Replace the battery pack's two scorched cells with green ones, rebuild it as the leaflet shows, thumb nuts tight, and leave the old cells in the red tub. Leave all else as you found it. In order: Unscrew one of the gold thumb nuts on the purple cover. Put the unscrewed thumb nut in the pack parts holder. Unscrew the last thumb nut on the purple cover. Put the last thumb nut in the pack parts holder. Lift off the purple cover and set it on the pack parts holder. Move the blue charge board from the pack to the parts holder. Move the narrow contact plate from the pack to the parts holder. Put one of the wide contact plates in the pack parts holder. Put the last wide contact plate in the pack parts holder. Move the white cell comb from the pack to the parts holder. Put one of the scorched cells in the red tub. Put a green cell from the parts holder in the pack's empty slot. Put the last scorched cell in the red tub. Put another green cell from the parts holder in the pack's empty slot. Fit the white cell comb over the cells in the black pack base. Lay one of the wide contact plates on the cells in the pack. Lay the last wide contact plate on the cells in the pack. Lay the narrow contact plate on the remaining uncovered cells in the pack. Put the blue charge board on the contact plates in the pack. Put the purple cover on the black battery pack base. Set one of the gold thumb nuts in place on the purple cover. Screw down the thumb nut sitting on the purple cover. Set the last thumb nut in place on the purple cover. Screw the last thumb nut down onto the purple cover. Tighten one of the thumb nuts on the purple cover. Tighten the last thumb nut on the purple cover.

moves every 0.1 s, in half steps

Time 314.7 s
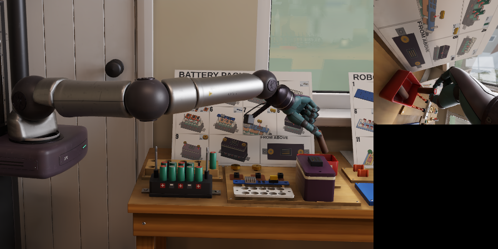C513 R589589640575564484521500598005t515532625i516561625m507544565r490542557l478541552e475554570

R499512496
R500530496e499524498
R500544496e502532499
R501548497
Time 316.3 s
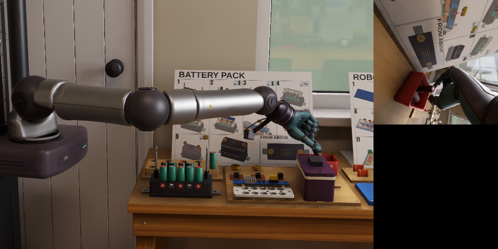C513 R590598639575564484521500598012t515528625i516566626m507544565r490542557l478541552e475560570

R490428497t500487500i500512500r500499504l501498505e497466497
R477416496500502500500m500499507r500499503l501498505e489460487
R450434491505510507500t500498500m500500506r500498504l500499502
R422462487507518512500m500500506l500500502
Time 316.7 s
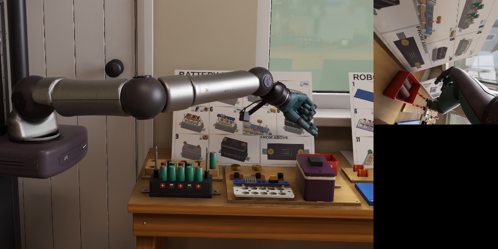C513 R585586638573566483524499597028t515517625i515577625m507543572r490540562l478540556e473553567

R397490483509522518500r500499503e453440449
R386504481510524520500r500500502e449446449
R379510479510524520500l500500502e447456450
R378512478510526520500r500501501e443458451
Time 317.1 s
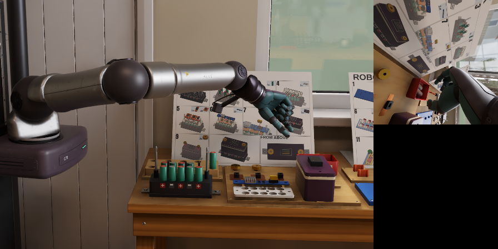C513 R565587635563574477537497593028t515517625i515577625m507543574r490540565l478539558e464543558

R378512478510526520500r500501501e444464455
R378512478512526521500e443470455
R377512480512524521500e444474459
R377512480510524522500e443474464
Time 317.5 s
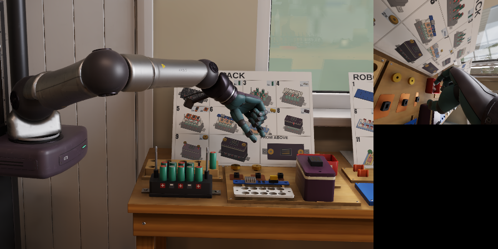C513 R544590631550583474551496586028t515517625i515577625m507543574r490540566l478540559e454537550

R379512479510524520500e444478466
R381512479510524520500e443478468
R392510479509522518500e447480473
R406510482506520517500e455484478
